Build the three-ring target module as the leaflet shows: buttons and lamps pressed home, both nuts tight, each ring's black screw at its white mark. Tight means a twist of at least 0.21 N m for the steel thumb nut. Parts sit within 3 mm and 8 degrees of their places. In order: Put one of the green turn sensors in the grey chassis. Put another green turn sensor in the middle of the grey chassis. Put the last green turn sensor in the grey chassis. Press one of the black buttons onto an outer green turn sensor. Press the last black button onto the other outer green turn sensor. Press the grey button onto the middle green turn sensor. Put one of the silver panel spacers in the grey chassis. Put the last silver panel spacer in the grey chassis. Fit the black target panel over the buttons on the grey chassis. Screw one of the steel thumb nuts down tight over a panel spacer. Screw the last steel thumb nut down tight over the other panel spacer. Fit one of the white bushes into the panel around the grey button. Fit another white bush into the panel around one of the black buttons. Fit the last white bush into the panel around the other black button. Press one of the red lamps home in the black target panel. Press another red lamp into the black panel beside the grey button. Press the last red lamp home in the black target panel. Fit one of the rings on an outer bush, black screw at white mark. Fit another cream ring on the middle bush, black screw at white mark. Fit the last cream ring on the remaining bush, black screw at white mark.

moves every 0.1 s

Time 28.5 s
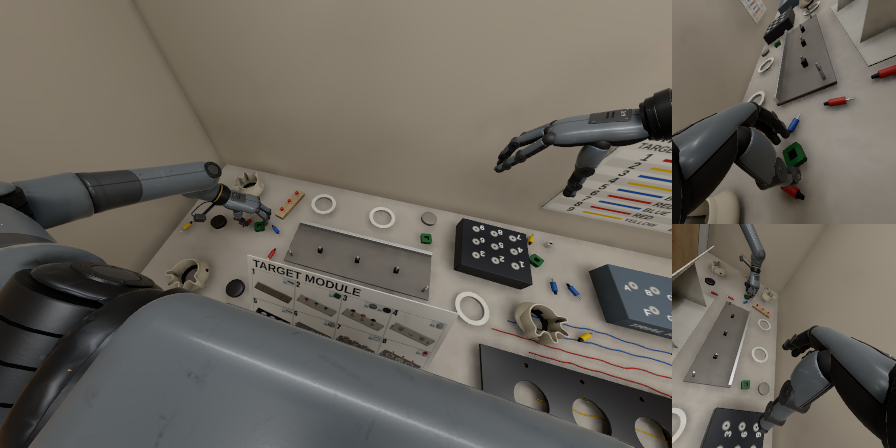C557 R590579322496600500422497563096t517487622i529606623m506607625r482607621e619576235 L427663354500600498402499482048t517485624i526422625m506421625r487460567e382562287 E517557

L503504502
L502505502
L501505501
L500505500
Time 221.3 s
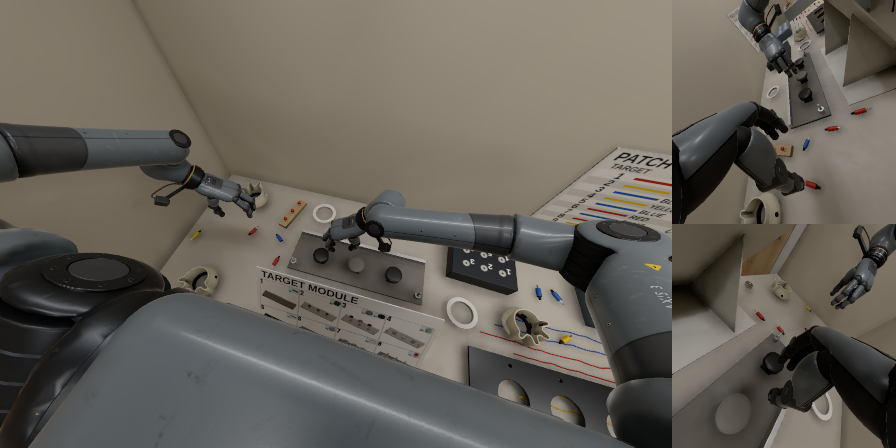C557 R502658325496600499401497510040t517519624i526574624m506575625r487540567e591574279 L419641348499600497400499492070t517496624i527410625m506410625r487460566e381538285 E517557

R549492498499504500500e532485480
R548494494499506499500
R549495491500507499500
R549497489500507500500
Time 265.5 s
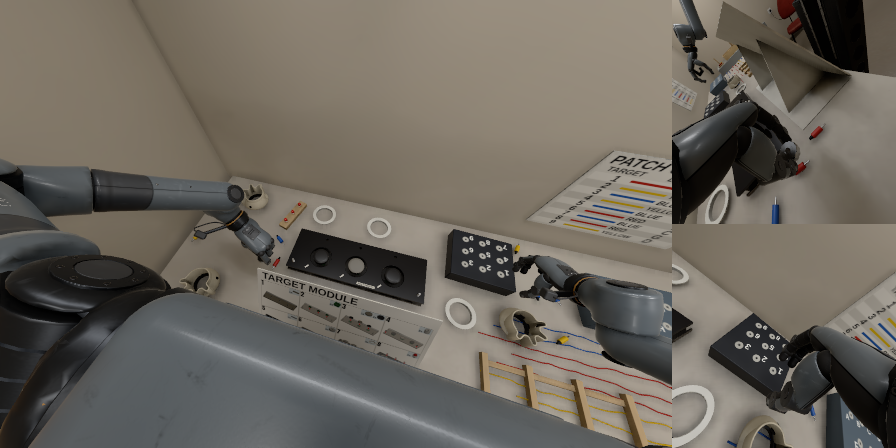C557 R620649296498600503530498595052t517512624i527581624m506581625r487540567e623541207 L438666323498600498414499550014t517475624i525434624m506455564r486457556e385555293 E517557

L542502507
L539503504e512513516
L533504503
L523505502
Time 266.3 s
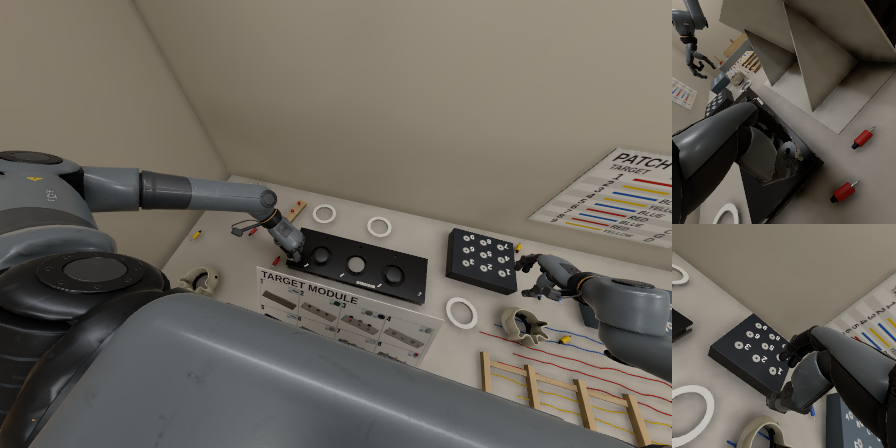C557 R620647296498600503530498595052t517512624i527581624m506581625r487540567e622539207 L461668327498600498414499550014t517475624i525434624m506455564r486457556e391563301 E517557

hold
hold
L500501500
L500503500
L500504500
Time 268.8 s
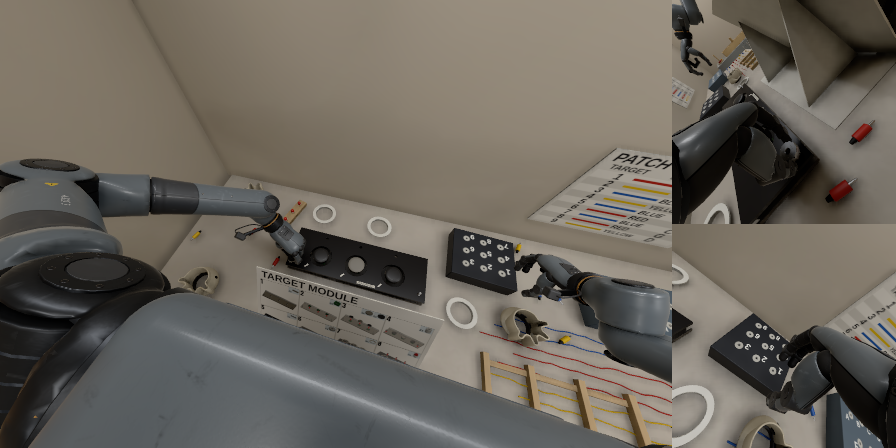C557 R620647296498600503530498595052t517512624i527581624m506581625r487540567e622539207 L461674327498600498414499550014t516475623i525434624m506455564r486457556e393567302 E517557

L500502500
L500500500
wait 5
Lt502483496i499516495
Lt502486497i499514496
Lt502488497i499512497
Lt502489497i499511497
Lt502490498i499510497
Li499509497
Lt502491499i499509498
Li499508498
hold
Lt502491498
hold
Lt502492498
hold
hold
hold
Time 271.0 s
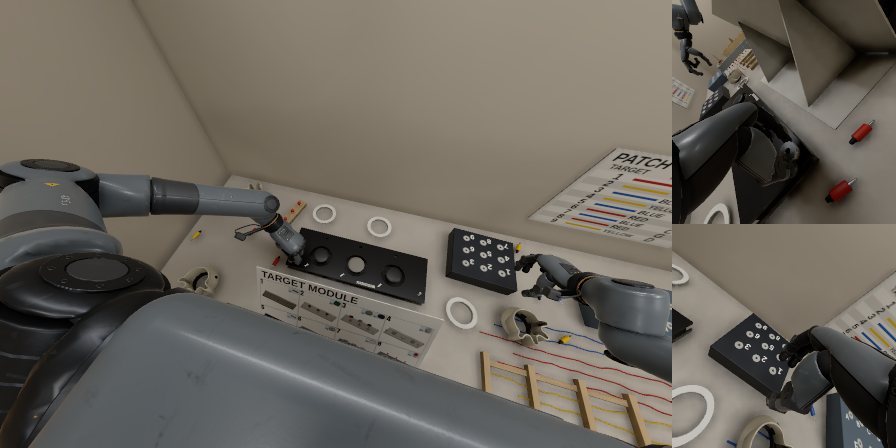C557 R620647296498600503530498595052t517512624i527581624m506581625r487540567e622539207 L461674327498600498414499550015t516476623i525434625m506455564r486457556e393567302 E517557

hold
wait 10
L500500501500503500500
L500500501500509500500
L500500500500514500500
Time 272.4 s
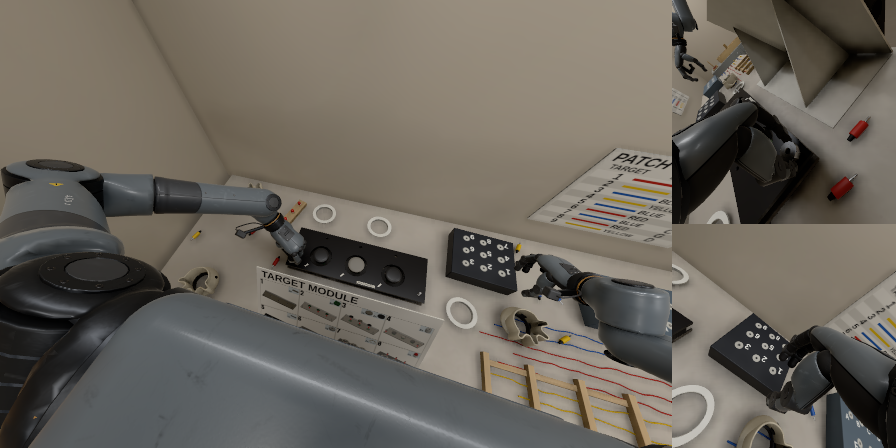C557 R620647296498600503530498595052t517512624i527581624m506581625r487540567e622539207 L461674327498600498418499558015t516476623i525434625m506455564r486457556e394568302 E517557

L500500500500515501500
L500500501500515501500
L500500501500515500500
L500500501500515500500
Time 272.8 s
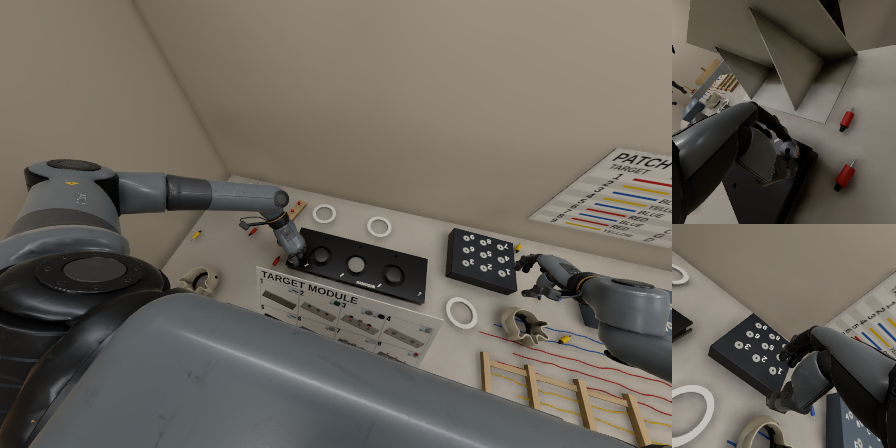C557 R620647296498600503530498595052t517512624i527581624m506581625r487540567e622539207 L461674327497600499434499575015t517476623i525433625m506455564r486457556e397570305 E517557

L500500501500515500500
L500500501500516500500
L500501501500516500500
L500501501501515501500
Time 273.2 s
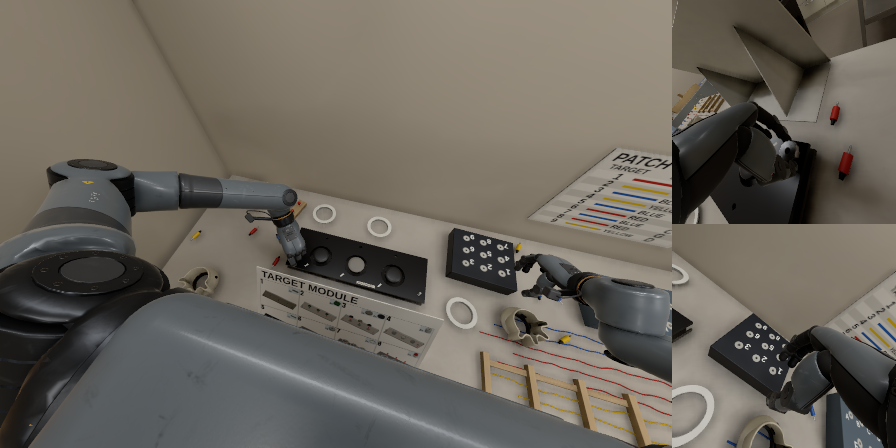C557 R620647296498600503530498595052t517512624i527581624m506581625r487540567e622539207 L461674327498600499451500587015t517475623i525433625m506455564r486457556e401572307 E517557

L499500501501515501500t500493499
L499500501500515500500
L500500501500515500500
L500500501500516500500
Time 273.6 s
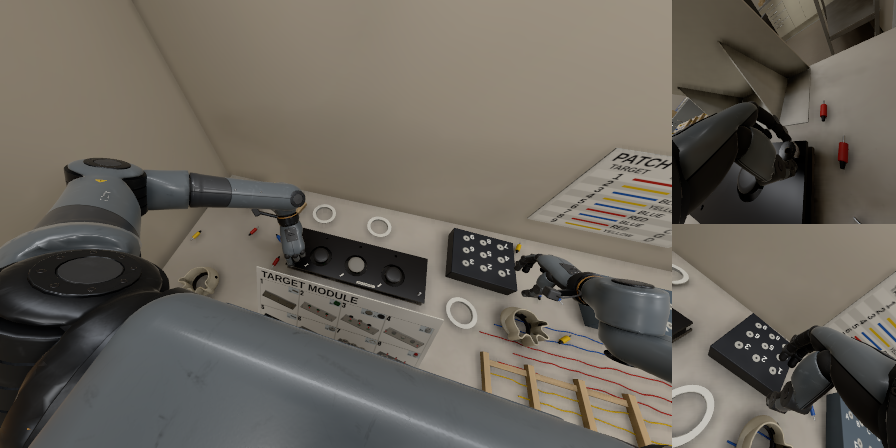C557 R620647296498600503530498595052t517512624i527581624m506581625r487540567e622539207 L461674327497600500475499597015t516475623i525433625m506455564r486457556e404573310 E517557

L500500501500515500500
L500501501501515500500
L499500501501515500500
L500500502500513501500
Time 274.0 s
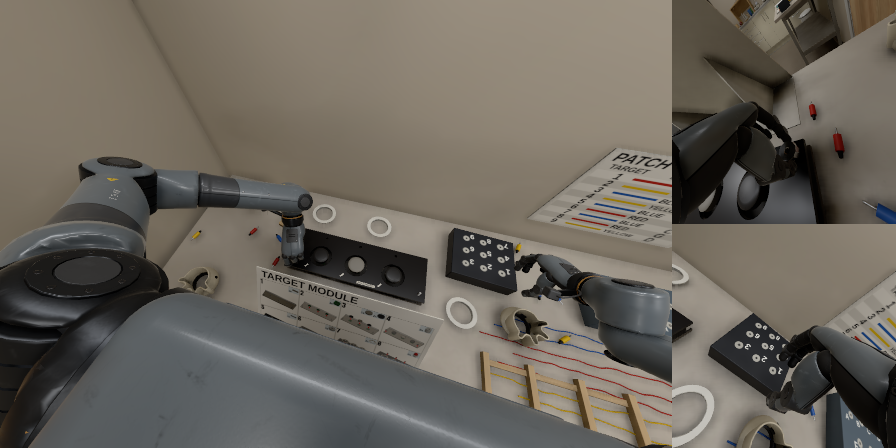C557 R620647296498600503530498595052t517512624i527581624m506581625r487540567e622539207 L461674327498600501497499600015t516475623i525433625m506455564r486457556e407574312 E517557

L500501502
hold
hold
L500500502501502500500
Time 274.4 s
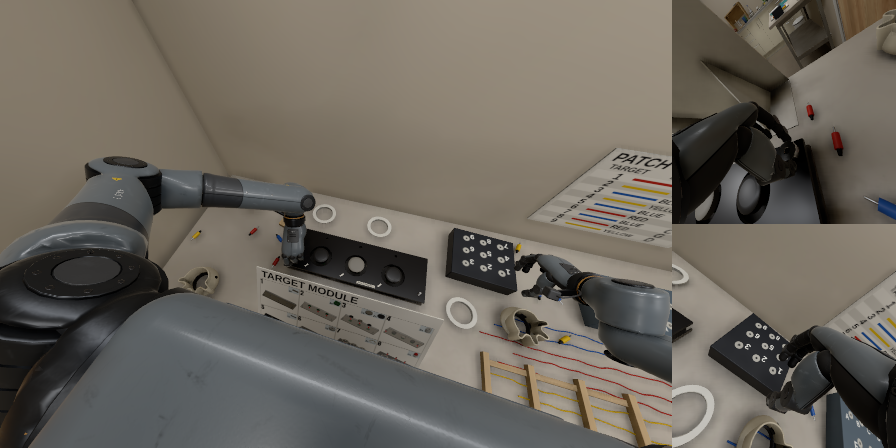C557 R620647296498600503530498595052t517512624i527581624m506581625r487540567e622539207 L461674327497600500500500600014t516475623i525432625m506455564r486457556e408575312 E517557

L500500501501513500500
L499501501500526500500
L499501501500532500500
L499500501500533500500
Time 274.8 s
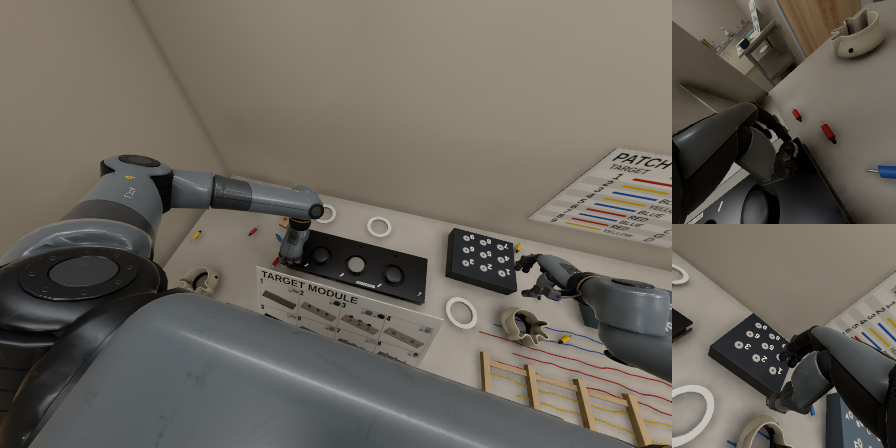C557 R620647296498600503530498595052t517512624i527581624m506581625r487540567e622539207 L461674326498600501538500592014t515474623i525432625m506455564r486457556e412576314 E517557

L499500501500534500500
L499501502501534500500
L499501502501533500500
L499500502501533500500
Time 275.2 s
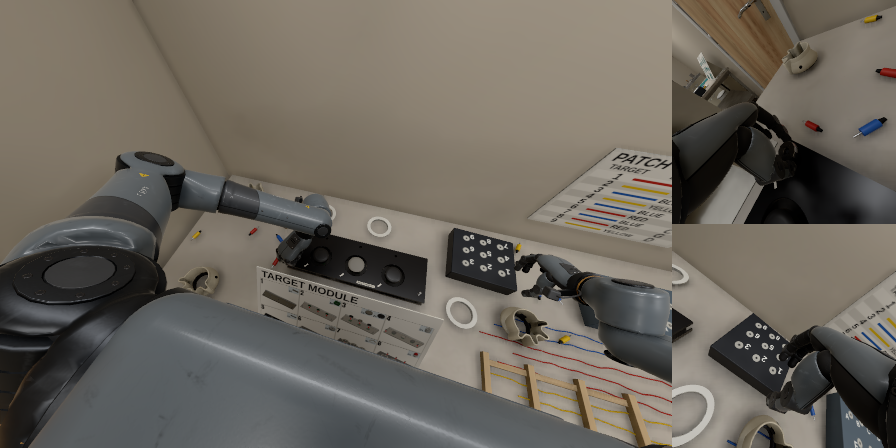C557 R620647296498600503530497595052t517512624i527581624m506581625r487540567e622539207 L461674326499600502578499562014t514474623i525433625m506455564r486457556e416576316 E517557

L499500502500534500500
L499501502500534500500
L499501502501534500500t504494499
L499500502501532500500
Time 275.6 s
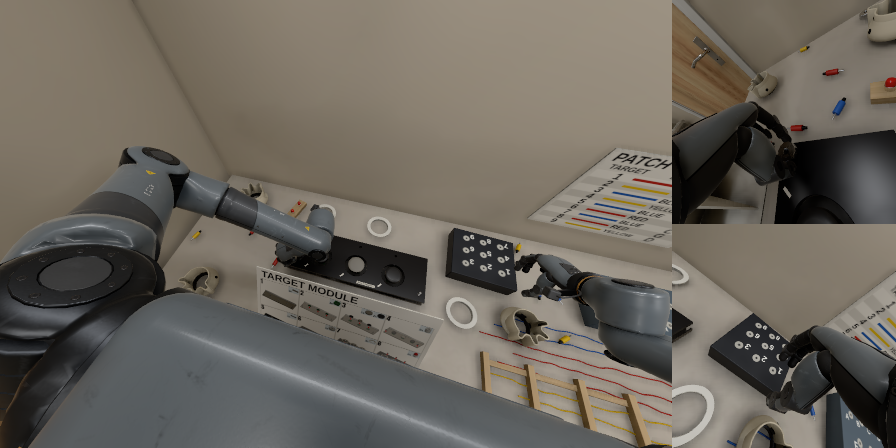C557 R620647296498600503530498595052t517512624i527581624m506581625r487540567e622539207 L461674326500600502599500515015t515475623i525433625m506455564r486457556e417575318 E517557

L500500502500525500500
L501501503500517500500
L501501503501514499500
L500500502501513499500
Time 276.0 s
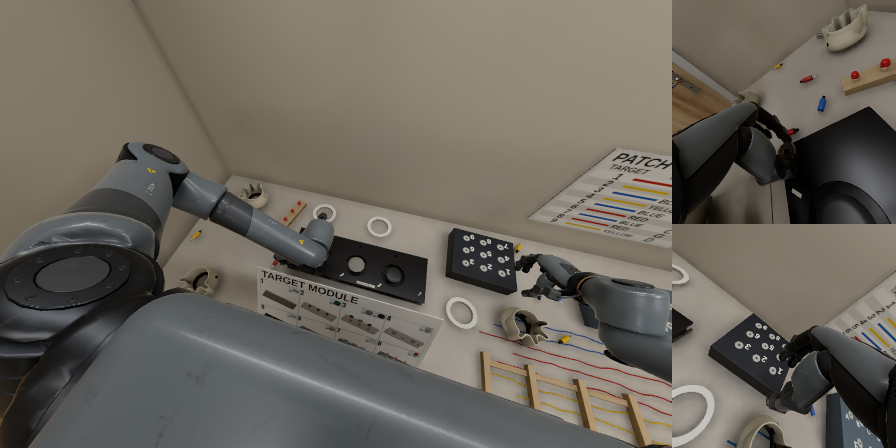C557 R620647296498600503530497595052t517512624i527581624m506581625r487540567e622539207 L461674326501600502599500488015t515476623i525434625m506455564r486457556e417573318 E517557

L500500502500512500500
L500500502500512500500
L500501502501512500500
L500500502500512500500
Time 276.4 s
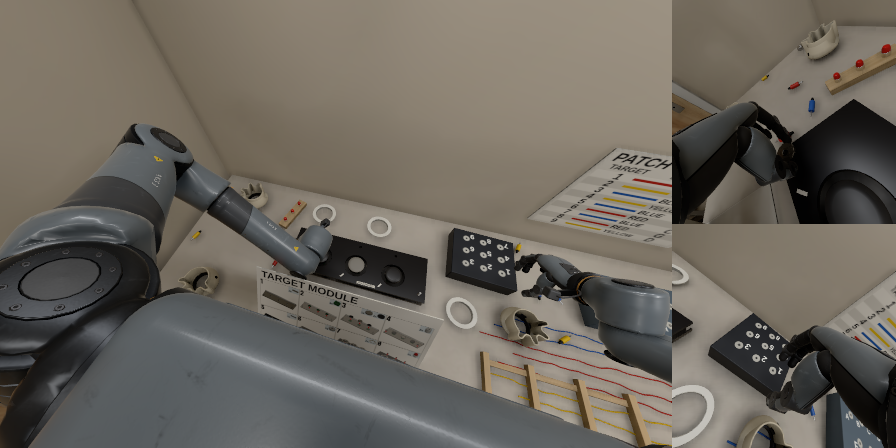C557 R620647296498600503530498595052t517512624i527581624m506581625r487540567e622539207 L460674326501600503595500470015t516476624i525435625m506455564r486457556e421568321 E517557

L500500501500508499500
hold
Lt502491498i500506498
hold
